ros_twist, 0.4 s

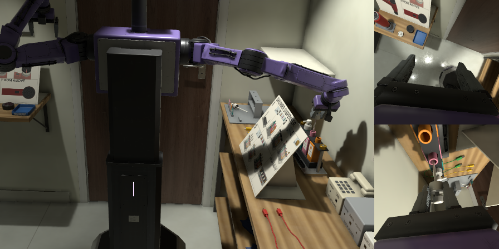R -34 -762 225, 63 0 -77, 0 100 -1, 31. L 257 449 453, 41 14 -90, 19 -98 -7, 94. Base. Camera -1521 -147 828, 91 -4 -41, -2 -100 5

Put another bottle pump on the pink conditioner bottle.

right_twist: {linear: {x: 0.000, y: -0.001, z: -0.123}, angular: {x: 0.00, y: 0.01, z: -0.01}}
right_gripper: {position: 0.021}
left_twist: {linear: {x: 0.000, y: 0.000, z: 0.000}, angular: {x: 0.00, y: 0.00, z: 0.00}}
left_gripper: {position: 0.094}
cmd_vel: {linear: {x: 0.000, y: 0.000}, angular: {z: 0.000}}
